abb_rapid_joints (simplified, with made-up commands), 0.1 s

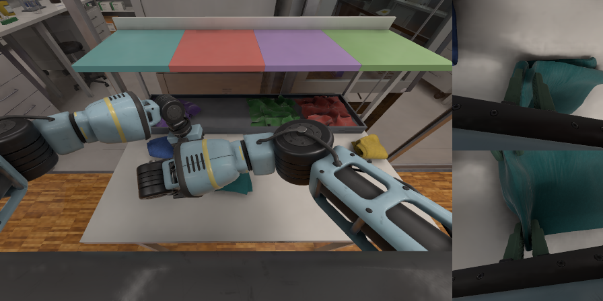R joints 102 -15 -106 81 58 -94 99, 435 106 831, 42 -24 -87, -3 -97 25, 12. L joints 103 29 -94 81 94 -69 48, 549 109 844, -5 -26 -96, -3 -97 26, 18. Torso joints 431. Base. Head 0 52. Camera 176 0 1334, 62 0 -78, 0 -100 0
T_ROB_R: MoveAbsJ [102.4,-14.6,-106.1,81.4,58.1,-94.4,99.1], v10, fine, tool0;
T_ROB_R: g_MoveTo 12.4;
T_ROB_L: MoveAbsJ [103.3,28.8,-94.4,81.0,94.4,-69.3,47.8], v10, fine, tool0;
T_ROB_L: g_MoveTo 17.7;
Set_torso [430.7];
Set_base [0.0,0.0,0.0];
Set_head [-0.1,51.5];

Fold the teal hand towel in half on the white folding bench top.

T_ROB_R: MoveAbsJ [102.1,-14.8,-106.1,81.0,57.9,-93.9,98.9], v30, fine, tool0;
T_ROB_R: g_MoveTo 26.2;
T_ROB_L: MoveAbsJ [103.2,29.4,-94.3,81.0,94.4,-69.3,47.3], v30, fine, tool0;
T_ROB_L: g_MoveTo 20.2;
Set_head [0.0,51.4];
